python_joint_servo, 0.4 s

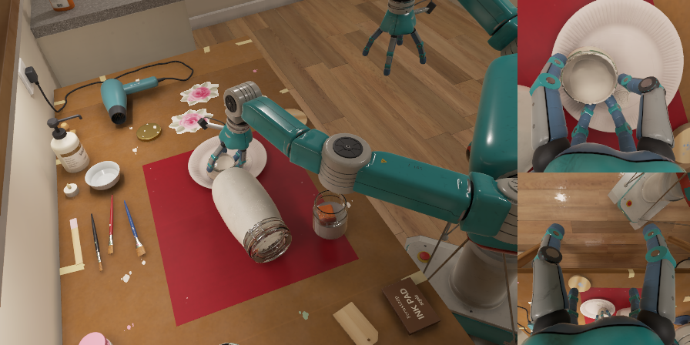R joints 123 56 -67 104 123 -103 -9, 391 -126 967, 0 0 -100, 0 100 0, 126, tips 0 -73 123, 72 0 123, 0 72 123, -72 0 123. L joints 104 31 -76 35 -94 81 -2, 724 204 796, 28 5 -96, 85 -48 22, 47, tips 0 34 124, 69 0 124, 0 -26 130, -10 0 126. Torso joints 205. Camera 245 872 1587, 36 -59 -72, -90 -42 -10
right.servo_j([2.154, 0.979, -1.163, 1.813, 2.152, -1.804, -0.151])
right.gripper.move(0.126)
right.move_thumb(0.000, -0.073, 0.123)
right.move_index(0.072, 0.000, 0.123)
right.move_middle(0.000, 0.072, 0.123)
right.move_ring(-0.072, 0.000, 0.123)
left.servo_j([1.824, 0.538, -1.322, 0.607, -1.646, 1.422, -0.031])
left.gripper.move(0.047)
left.move_thumb(0.000, 0.034, 0.124)
left.move_index(0.069, 0.000, 0.124)
left.move_middle(0.000, -0.026, 0.130)
left.move_ring(-0.010, 0.000, 0.126)
torso.move(0.205)

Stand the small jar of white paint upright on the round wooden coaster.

left.servo_j([1.823, 0.539, -1.323, 0.611, -1.647, 1.421, -0.028])
left.gripper.move(0.055)
left.move_thumb(0.000, 0.039, 0.124)
left.move_index(0.071, 0.000, 0.124)
left.move_middle(0.000, -0.031, 0.129)
left.move_ring(-0.016, 0.000, 0.125)
